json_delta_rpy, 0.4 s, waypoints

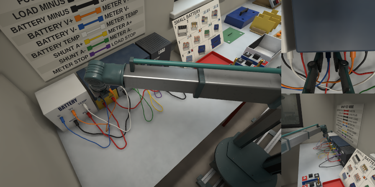R 668 -711 125, 1 -35 -94, -100 -1 -1, 23. Base. Camera 753 -233 700, -33 -51 -80, -79 61 -6

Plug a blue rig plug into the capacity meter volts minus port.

{"arm": {"position": {"x": 0.3, "y": 13.2, "z": 25.0}, "grip": 0.65}}
